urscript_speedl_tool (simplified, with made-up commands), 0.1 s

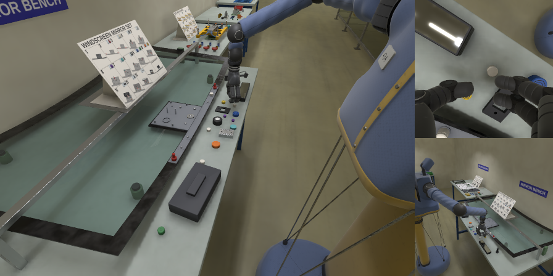R 143 658 1169, 0 100 1, 20 1 -98, 31, tips 0 -27 159, 15 26 160, -15 26 160. Base. Camera 701, 0 63 78, 100 0 0

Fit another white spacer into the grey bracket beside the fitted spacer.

speedl(in_tool([0.046, 0.034, 0.055, 0.00, 0.00, 0.00]), a=5)
rq_move(204)
set_thumb([0.000, 0.000, 0.000])
set_index([0.000, 0.000, 0.000])
set_middle([0.000, 0.000, 0.000])
set_base([0.000, 0.000, 0.00])
